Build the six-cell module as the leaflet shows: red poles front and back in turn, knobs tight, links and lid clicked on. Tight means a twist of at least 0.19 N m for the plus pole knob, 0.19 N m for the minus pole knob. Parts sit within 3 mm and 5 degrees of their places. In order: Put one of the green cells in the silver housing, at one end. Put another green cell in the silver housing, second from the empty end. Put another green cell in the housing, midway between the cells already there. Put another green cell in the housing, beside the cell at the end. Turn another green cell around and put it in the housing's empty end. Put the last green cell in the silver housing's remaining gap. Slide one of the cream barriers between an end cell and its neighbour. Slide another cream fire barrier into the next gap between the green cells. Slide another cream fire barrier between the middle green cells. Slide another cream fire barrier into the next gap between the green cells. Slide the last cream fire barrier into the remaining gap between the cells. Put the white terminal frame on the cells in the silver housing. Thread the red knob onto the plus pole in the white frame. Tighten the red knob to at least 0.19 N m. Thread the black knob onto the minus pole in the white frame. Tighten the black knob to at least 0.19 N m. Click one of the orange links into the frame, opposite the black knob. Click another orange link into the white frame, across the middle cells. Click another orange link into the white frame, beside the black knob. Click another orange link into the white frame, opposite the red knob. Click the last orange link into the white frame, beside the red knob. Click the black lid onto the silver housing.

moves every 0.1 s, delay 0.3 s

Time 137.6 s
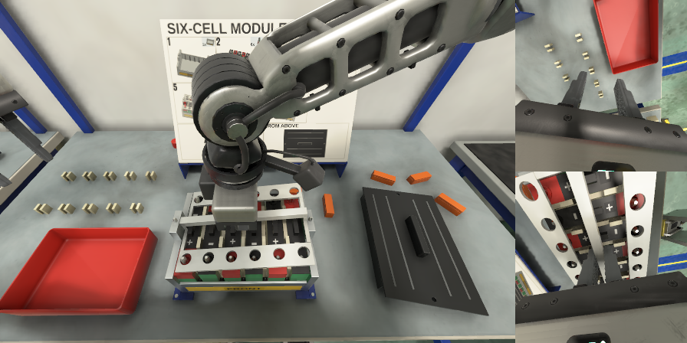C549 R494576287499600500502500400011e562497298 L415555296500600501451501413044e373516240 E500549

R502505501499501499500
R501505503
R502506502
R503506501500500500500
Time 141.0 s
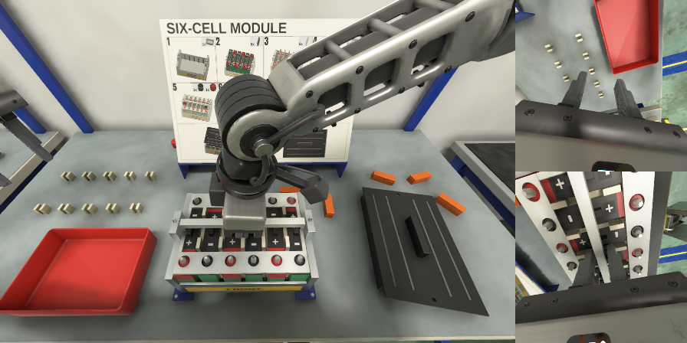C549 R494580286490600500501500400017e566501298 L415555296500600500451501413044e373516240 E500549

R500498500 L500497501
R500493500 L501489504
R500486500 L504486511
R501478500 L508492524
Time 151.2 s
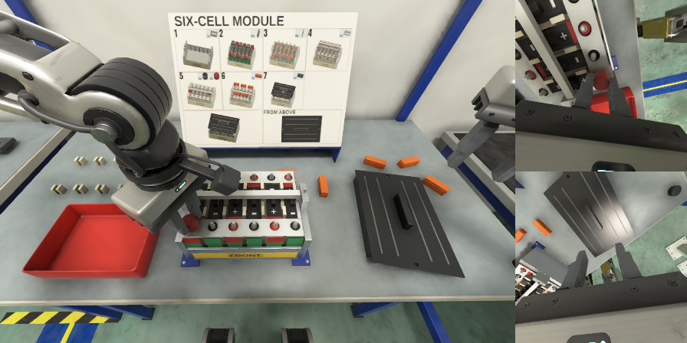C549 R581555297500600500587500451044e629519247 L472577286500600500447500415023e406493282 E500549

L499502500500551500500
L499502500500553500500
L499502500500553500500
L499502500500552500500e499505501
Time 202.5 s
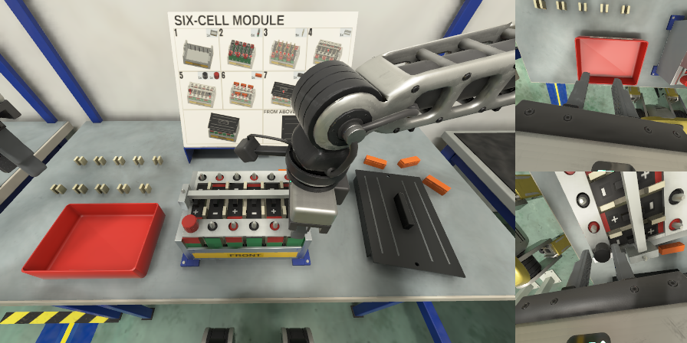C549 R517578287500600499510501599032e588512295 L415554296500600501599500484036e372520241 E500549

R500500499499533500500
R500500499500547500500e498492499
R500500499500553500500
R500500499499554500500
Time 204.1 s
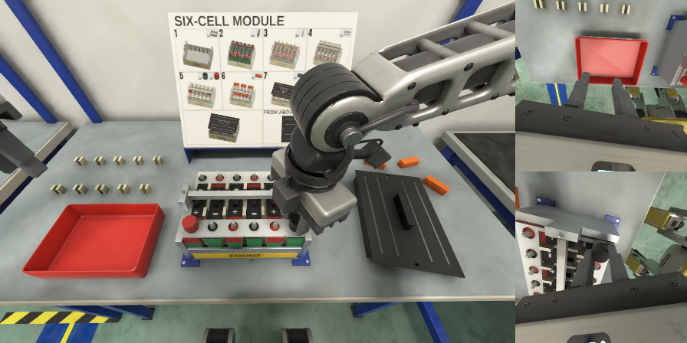C549 R517578287500600500528500404023e586504293 L415555296500600500599500484036e372521241 E500549

R500499499500554500500
R500499498500555500500
R500499498500555500500e497490497
R500499498500554500500
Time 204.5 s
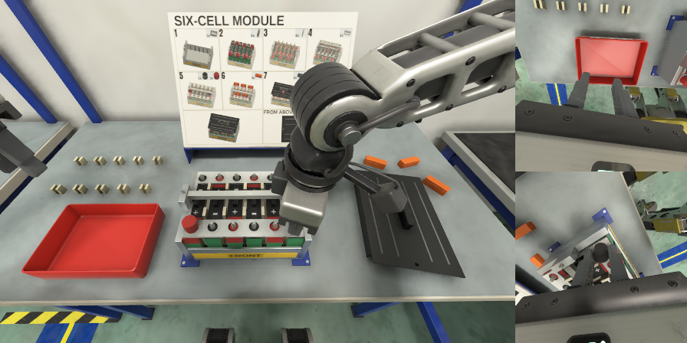C549 R517578287500600500448500414023e585500292 L415555296500600501599500484036e372520241 E500549

R500499498500554500500
R500499498500554500500e496488496
R500499498500554500500
R500499498500554500500
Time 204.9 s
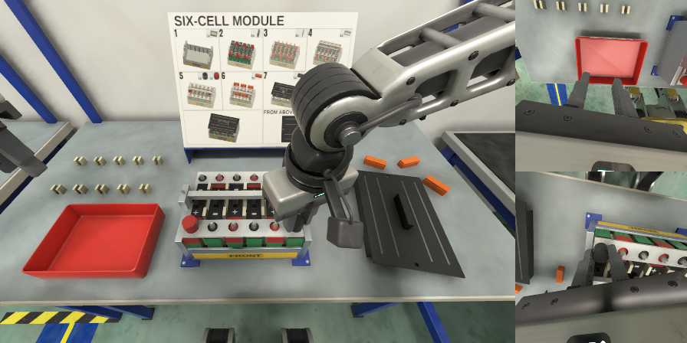C549 R517578287500600500402500481023e584496291 L415555296500600501599500484036e372520241 E500549

R500499498500554500500e495487495
R500499498500552500500
R500499498500542500500
R500499498499529500510
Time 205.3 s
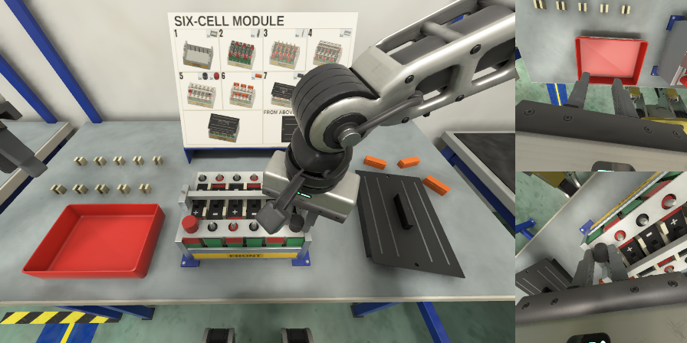C549 R517578287500600500419500559023e581491289 L415555296500600501599500484036e372520241 E500549

R500499498499508500500
R500500498500488500500
R500501501500468501500
R500500501500453500500e505509503
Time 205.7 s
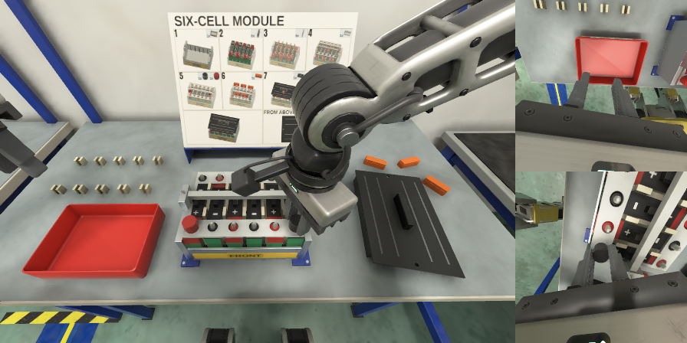C549 R517578287500600499451501587032e580488288 L415555296500600501599500484036e372521241 E500549

R500500500500447500500
R499500500500447500500
R500500500500447500500e504509504
R500500500500446500500
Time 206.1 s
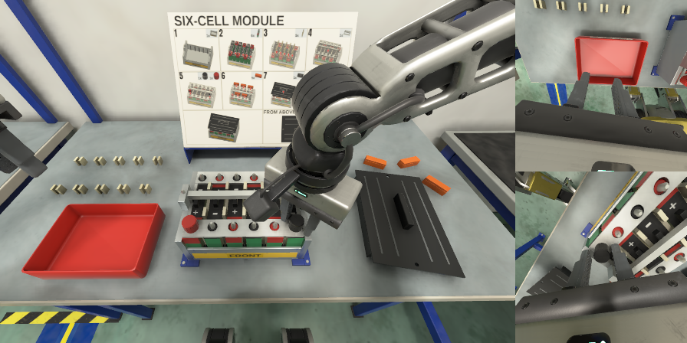C549 R517578287500600500414500550033e582491289 L415554296500600501599500484036e372520241 E500549

R500500500500446500500
R500500500500447500500
R500500500500447501500e503507501
R500500500500447501500
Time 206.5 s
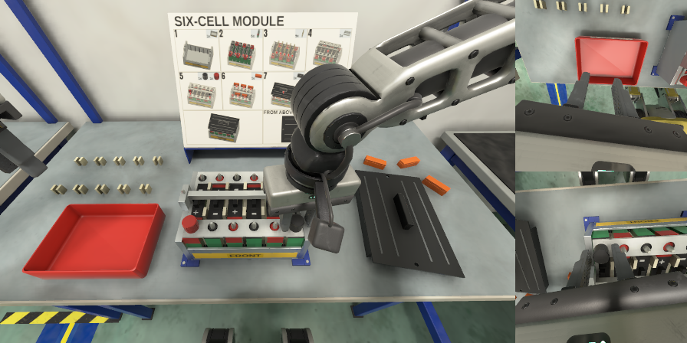C549 R517578287500600500404500471033e584496291 L415555296500600501599500484036e372520241 E500549

R500500500500447500500
R500500500500446500500
R500500500500446500500e502506502
R500500500500447500500
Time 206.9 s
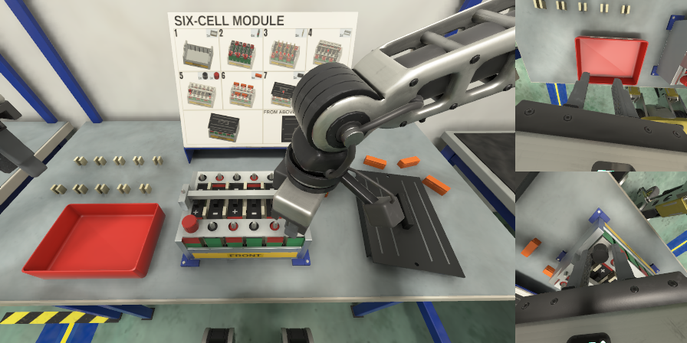C549 R517578287500600500464500407033e586501293 L415554296500600501599500484036e372520241 E500549

R500500500500447500500
R500501500500447500500
R500500500500447500500e501505501
R500500500500446500500
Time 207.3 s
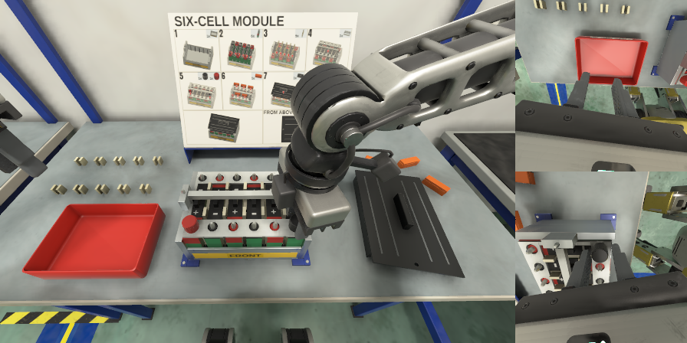C549 R517578287500600500534500406033e586503293 L415555296500600501599500484036e372520241 E500549

R500500500500446500500
R500500500500447500500e501504501
R500500500500447500500
R500500500500447500500
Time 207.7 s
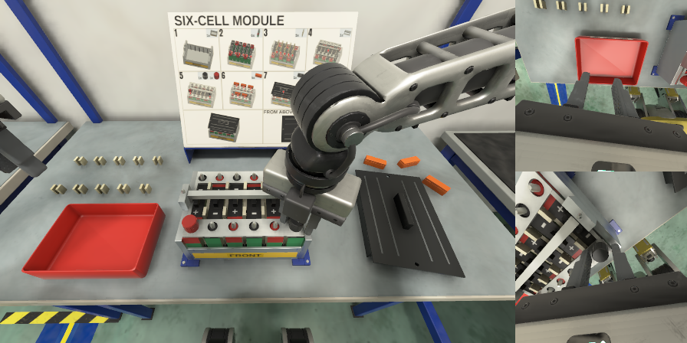C549 R517578287500600500596500470033e587507294 L415554296500600501599500484036e372520241 E500549

R500500500500447500500
R500500500500448500500e501504501
R500500500500458500500
R500500500500470500500
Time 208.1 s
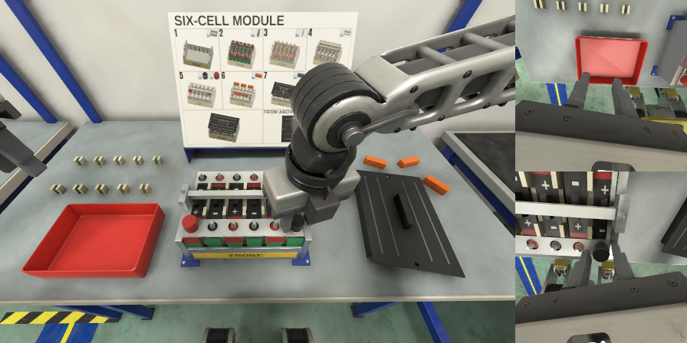C549 R517578287500600500587500549033e588510295 L415554296500600501599500484036e372520241 E500549

R500500500500484500500
hold
hold
R500500500500508500467
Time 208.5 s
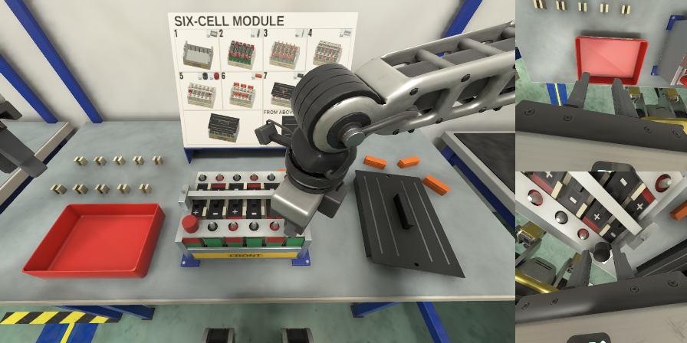C549 R517578287500600500555500583033e588511295 L415555296500600501599500484036e372520241 E500549

R500500500500518500500
R500500500500532500500e499495499
R499500499500543500500
R500500499500549500500
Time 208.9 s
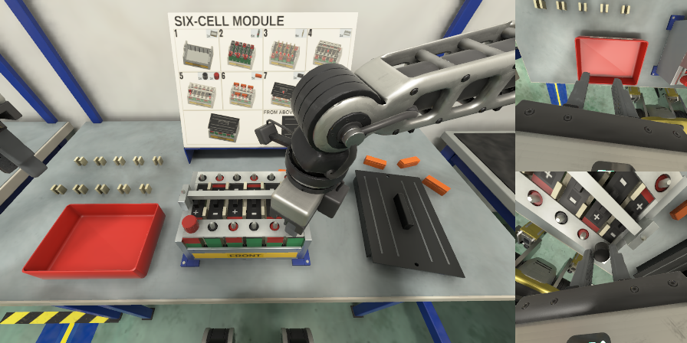C549 R517578287500600500565500576022e588511295 L415555296500600501599500484036e372520241 E500549

R500500499500550500500e499494499
R500500500500550500500
R500500500500550500500
R500500500500550500500e499494499
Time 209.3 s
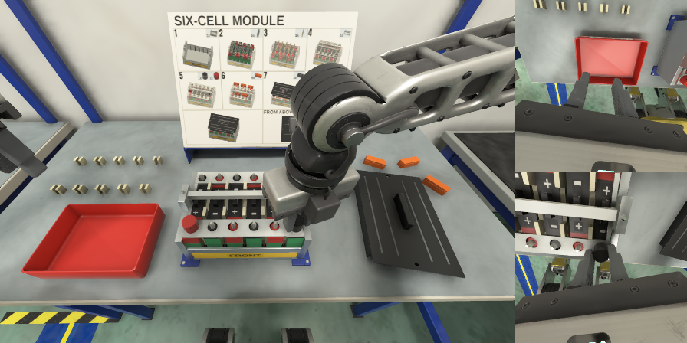C549 R517578287500600500597500524022e588509295 L415555296500600501599500484036e372520241 E500549

R500500499500550500500
R500500499500550500500e499492498
R501500499500550500500
R501500499500550500500
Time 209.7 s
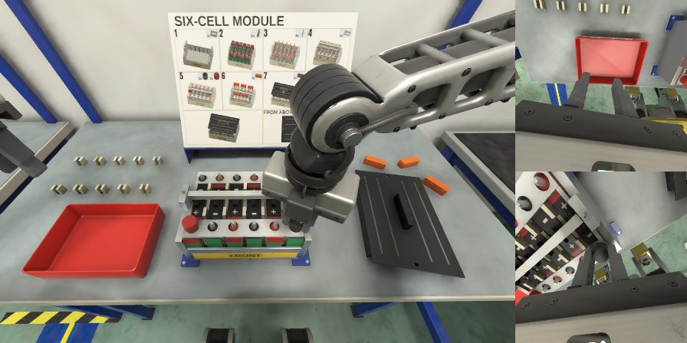C549 R517578287500600500582500443022e587506294 L415555296500600501599500484036e372521241 E500549

R501500499500550500500e499492498
R501500499500550500500
R501500499500550500500
R501500499500550500500e498491497
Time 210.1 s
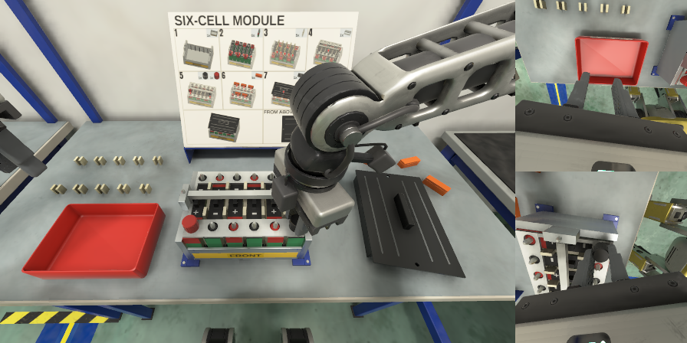C549 R517578287500600500519500402022e586503293 L415554296500600501599500484036e372520241 E500549

R501500499500550500500
R501500498500550500500
R501500498500550500500
R501500498500550500500e496490497
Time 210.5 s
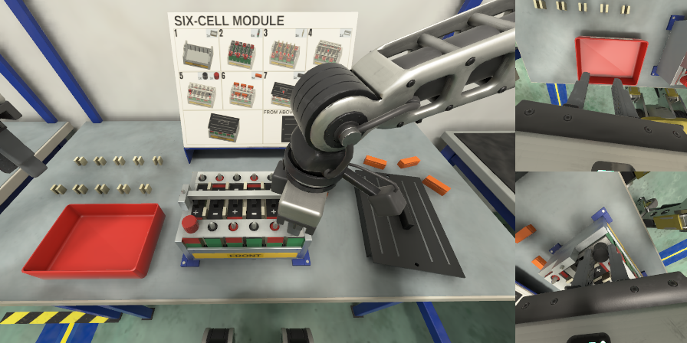C549 R517578287500600500446500416022e585500292 L415555296500600501599500484036e372520241 E500549

R501500498499550500500
R500500498499550500500
R500500499500549500500
R500500500500541500500e496490496
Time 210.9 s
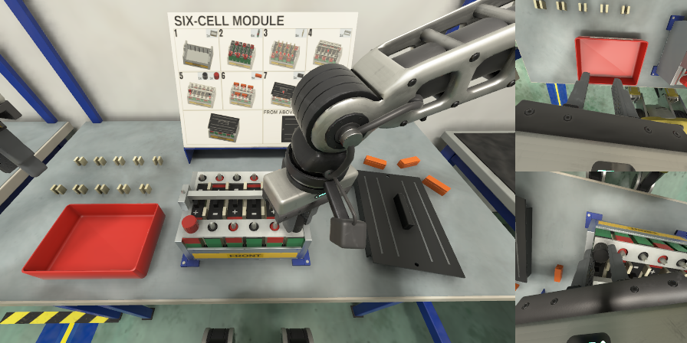C549 R517578287500600500403500475023e584496291 L415555296500600501599500484036e372520241 E500549

R500500500500530500500
R501500501500517500500
hold
R501500501500502500500
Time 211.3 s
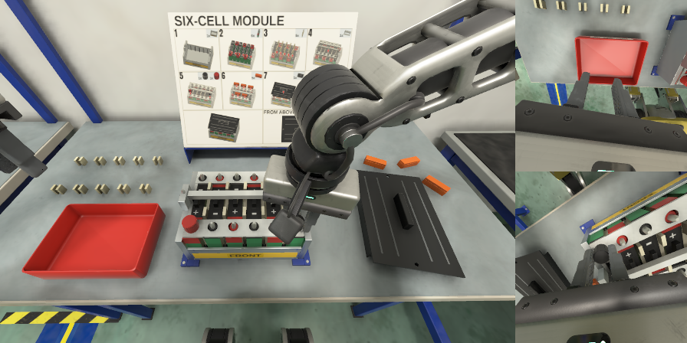C549 R517578287500600500405500530023e583493290 L415555296500600501599500484036e372520241 E500549

hold
hold
R501500500500500499513
hold
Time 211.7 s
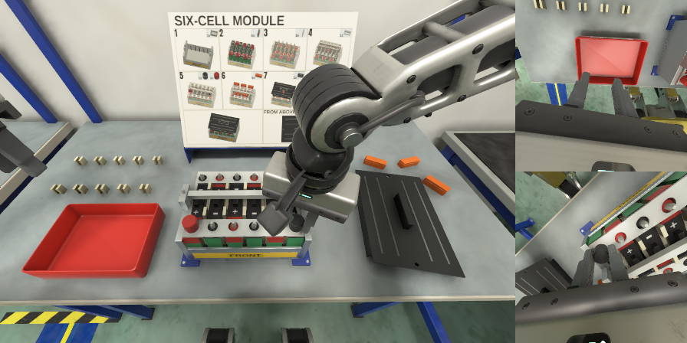C549 R517578287499600500408499539023e583492290 L415554296500600501599500484036e372520241 E500549

hold
hold
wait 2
R500490500
R502480501
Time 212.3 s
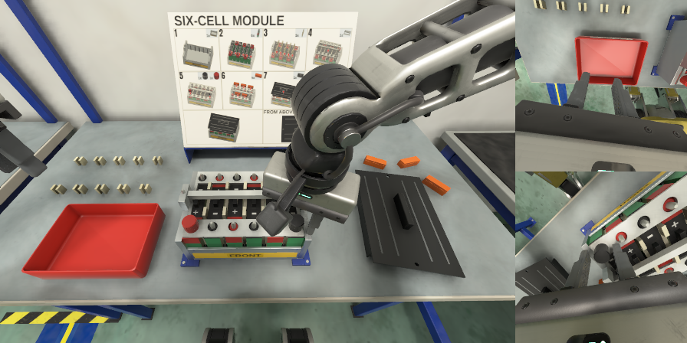C549 R517578287500600500408500540036e582492290 L415554296500600501599500484036e372520241 E500549

R511474505500497500500
R522474509500494500500
R536484515500491500500
R546496519500489500503
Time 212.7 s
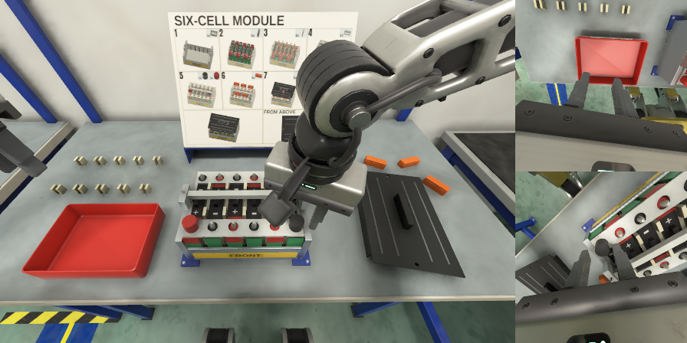C549 R519571288500600500407500538036e587490287 L415555296500600501599500484036e372520241 E500549

R549505520500487500500
R549508520500485500500e538521474
R550509520500485499500
R550510520500484499500
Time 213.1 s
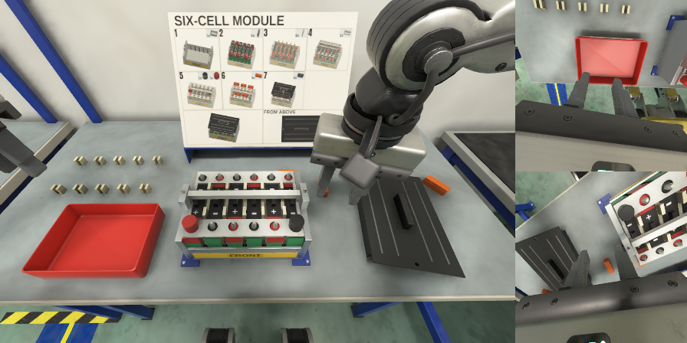C549 R537567295499600500403499522039e606497276 L415554296500600501599500484036e372520241 E500549

R550511520500483499500
R550510521501483499500
R550510521501483499500
R550510520500483499500
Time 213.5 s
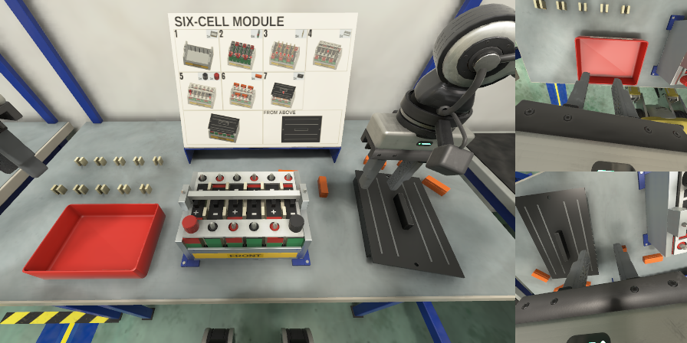C549 R559572304499600499400499498039e619507265 L415555296500600501599500484036e372521241 E500549

R549510520500483500500e508510485
R549509521500484500500
R549508521501485499500
R549510520501485499500
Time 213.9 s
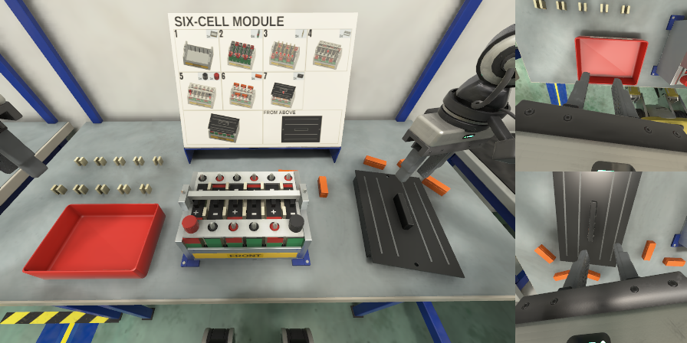C549 R581576313499600499404499473039e625514256 L415555296500600501599500484036e372521241 E500549

R549513520501486499500
R546516519500488499500
R537520516500491499500
R527523512501494500500
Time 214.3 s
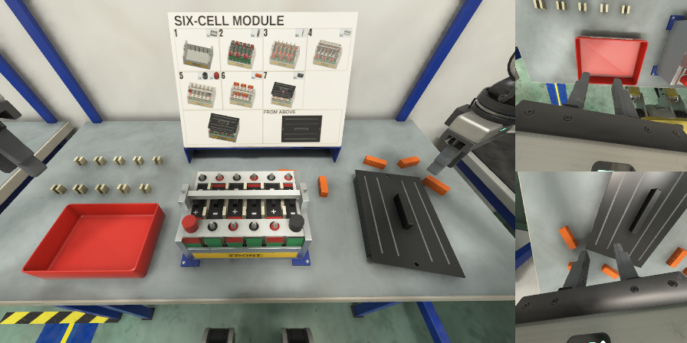C549 R603580322500600500412500452039e626517254 L415554296500600501599500484036e372520241 E500549

R516522507
R507517503
R501509501500500499500
R499503501
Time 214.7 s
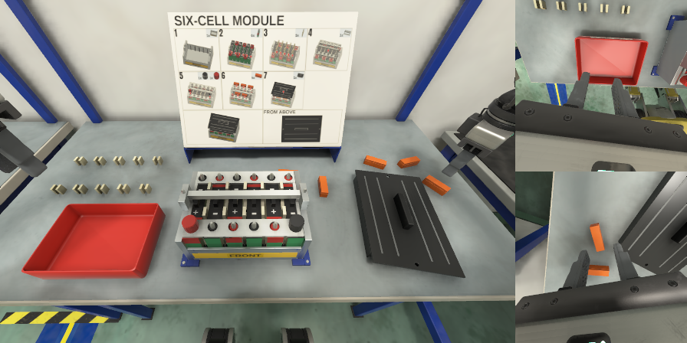C549 R615589327499600500417499444039e625519257 L415554296500600501599500484036e372520241 E500549

hold
R500500500
R500501500
R500509500
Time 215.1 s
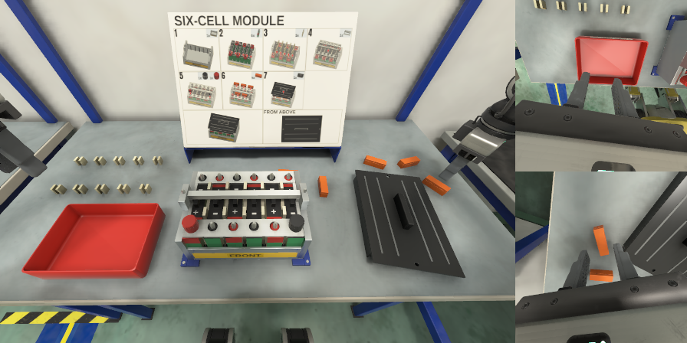C549 R616592327500600500417500444039e625520258 L415554296500600501599500484036e372520241 E500549

R499518500500501500500
R499521500
R500520500500501500500
R500514500
R500508500
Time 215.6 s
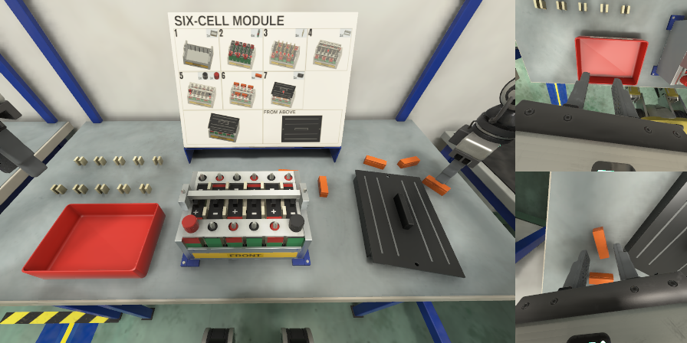C549 R616597327500600500417500445039e624522259 L415554296500600501599500484036e372520241 E500549

R500505500
R500503500
hold
hold
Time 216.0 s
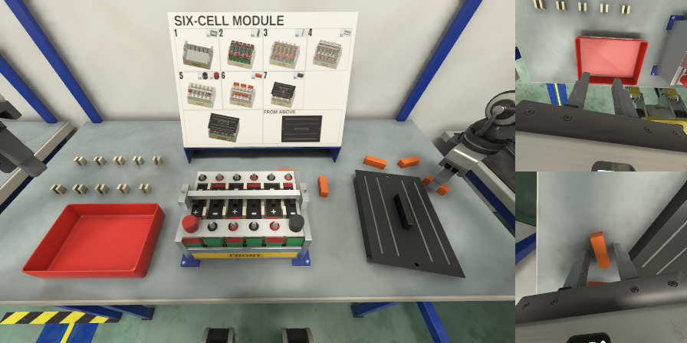C549 R616603327500600500416500445039e624523261 L415554296500600501599500484036e372520241 E500549

R500500500500500500461
hold
hold
hold
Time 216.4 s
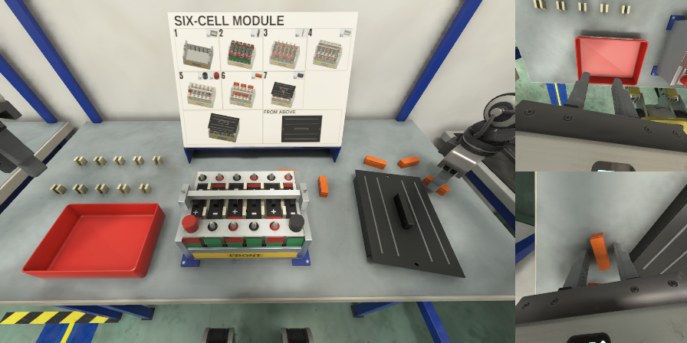C549 R616603327500600500416500445025e624523261 L415554296500600501599500484036e372520241 E500549

R500496500
R500489500
R499481500
R498476500500499500500
R492473499500497500500
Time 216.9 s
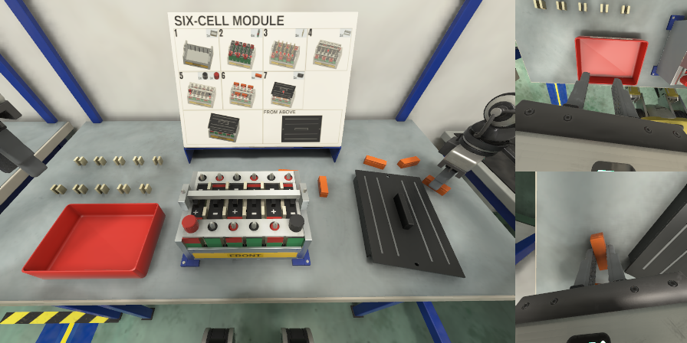C549 R616602327500600500416500445017e624522260 L415554296500600501599500484036e372520241 E500549

R480470497500494500500
R468471496500491500500
R458476495499489500500
R452482494499487500500e495488508
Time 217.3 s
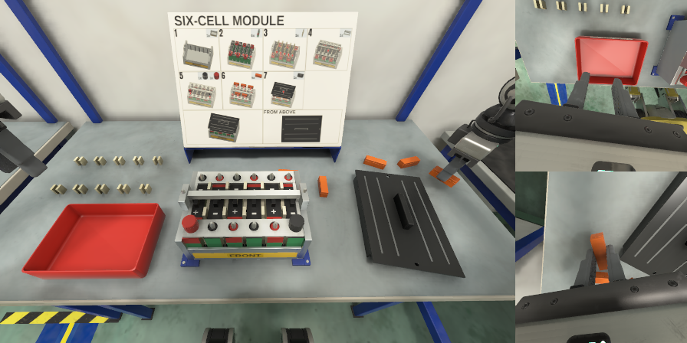C549 R613591327500600500418500442017e625520257 L415554296500600501599500484036e372520241 E500549

R450485494500486500500
R450487494500486501500
R449488494499485501500
R449488494500484500500
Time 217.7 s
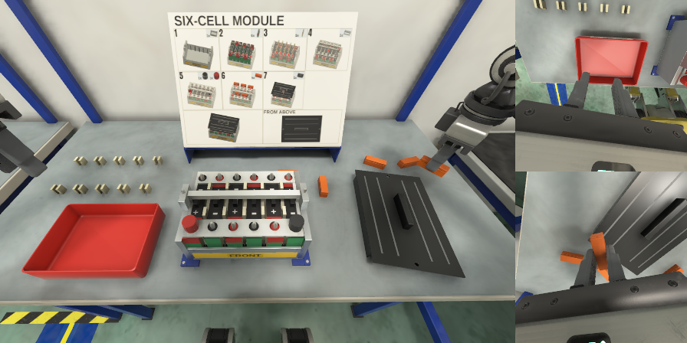C549 R594581325501600500430501429017e623515260 L415554296500600501599500484036e372520241 E500549

R449487494500483500500
R450487494500483501500e481486523
R450487494500484501500e478483523
R449487494500484501500
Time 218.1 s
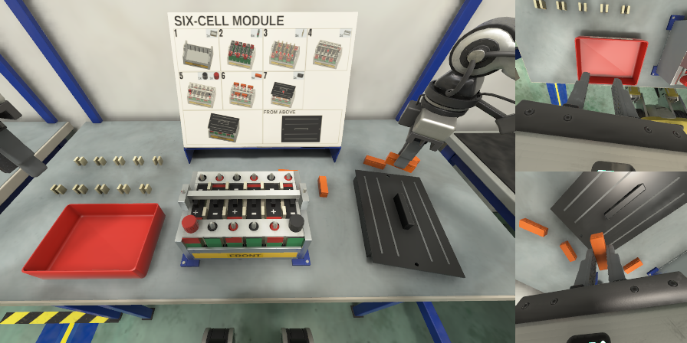C549 R574576322501600500446501416017e619512267 L415555296500600501599500484036e372520241 E500549

R449487494500484500500
R450488493499485500500
R450488494500486501500
R449489494500487501500
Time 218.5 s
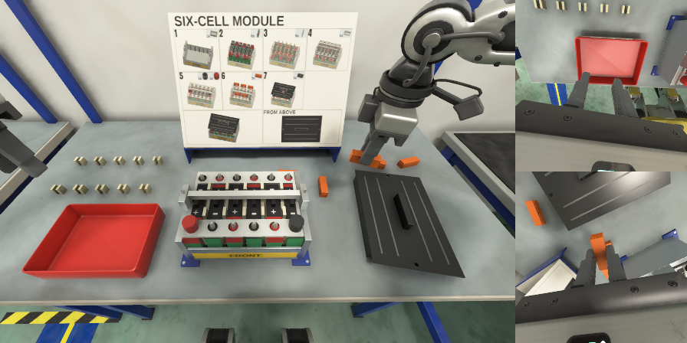C549 R549570319500600500472500404017e606505280 L415555296500600501599500484036e372520241 E500549

R449491494500488500500e461488520
R455498495500491500500
R464508495500494501500
R476514497500496501500
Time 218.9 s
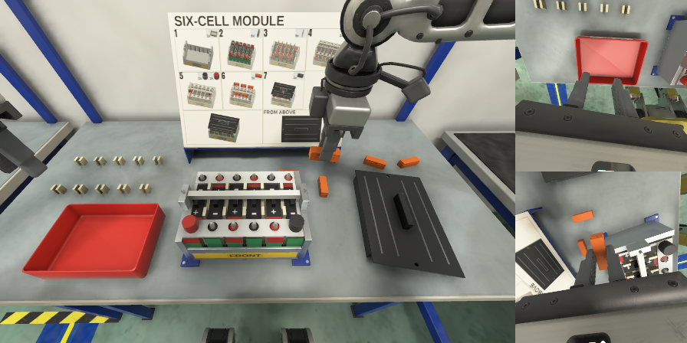C549 R529566316500600500491500400017e595502288 L415555296500600501599500484036e372520241 E500549

R488515499
R496511500
R500505500
hold
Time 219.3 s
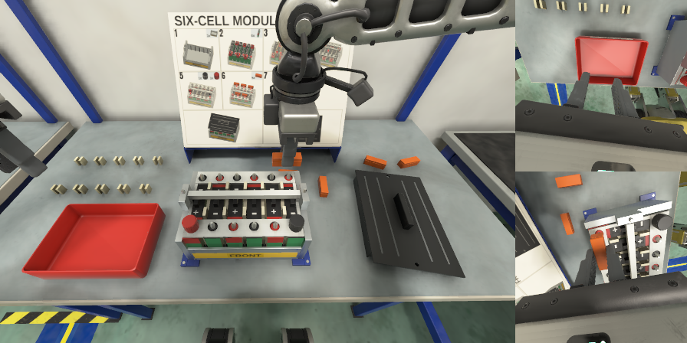C549 R513569314500600500502500400017e581501295 L415554296500600501599500484036e372520241 E500549

hold
hold
R500504501
R500508501
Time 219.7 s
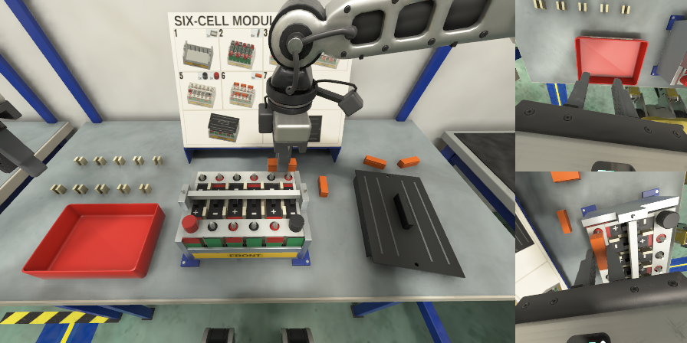C549 R512571314500600500502500400017e580502295 L415554296500600501599500484036e372520241 E500549

R500509501
R500508500
R500506500
R499505500
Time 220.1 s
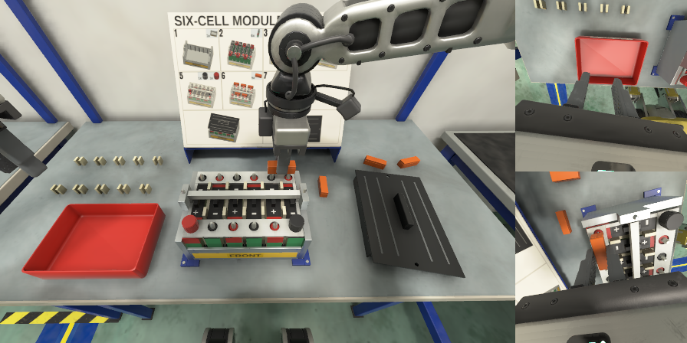C549 R512574315500600500502500400017e580503296 L415555296500600501599500484036e372520241 E500549

R499505500
R500506500
R500506500
R500505500
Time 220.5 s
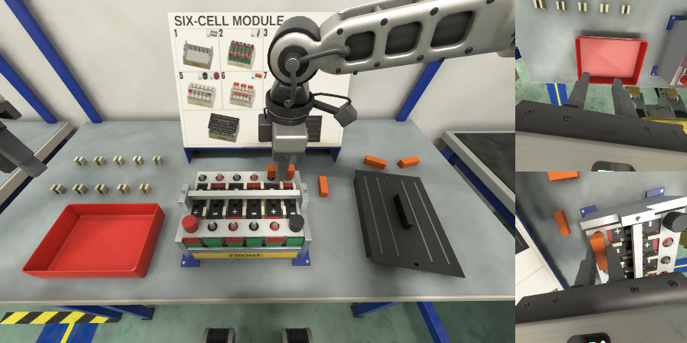C549 R512576315500600500502500400017e580504296 L415554296500600501599500484036e372520241 E500549

R500505500
R500507500
R500509500
R500510500
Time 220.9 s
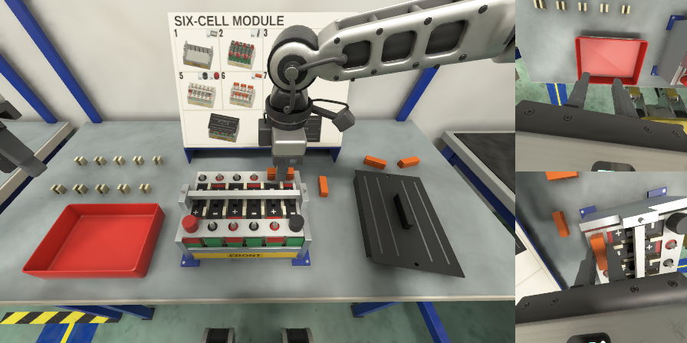C549 R512578315500600500502500400017e580506297 L415554296500600501599500484036e372521242 E500549

R500510500
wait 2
R500504500
R500498500
R500497500
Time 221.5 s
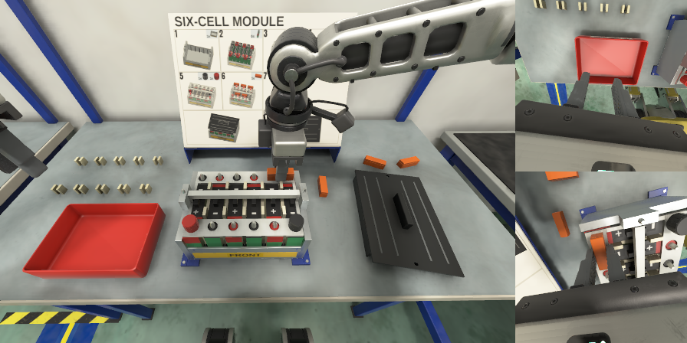C549 R512578315500600500502500400017e580506297 L415555296500600501599500484036e372521242 E500549

hold
hold
hold
R500500500
hold
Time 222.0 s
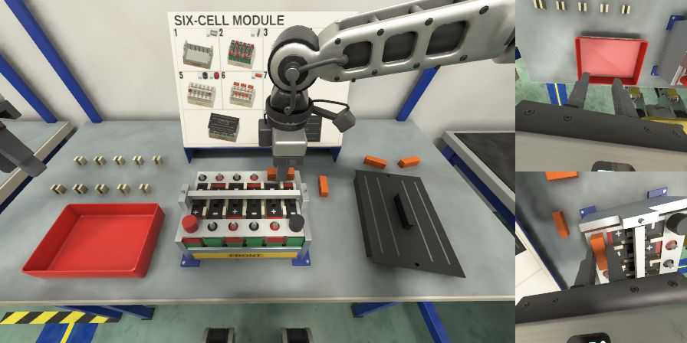C549 R512578314500600500502500400017e580506297 L415554296500600501599500484036e372520241 E500549

hold
hold
R500500500500500500513
hold
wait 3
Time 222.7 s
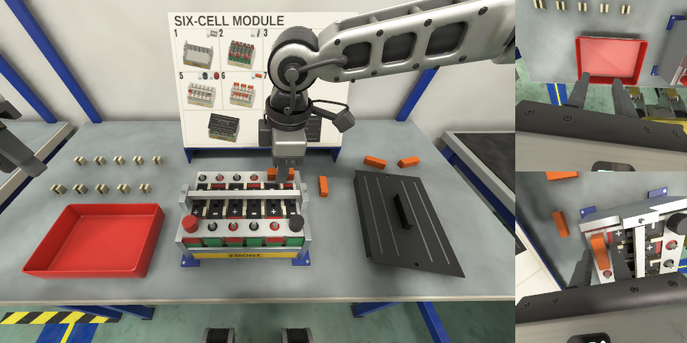C549 R512578315500600500502500400030e580506297 L415554296500600501599500484036e372520241 E500549

R500493500
R500483501
R503476507500501500500
R506474514500502500500
R511489526500503500500
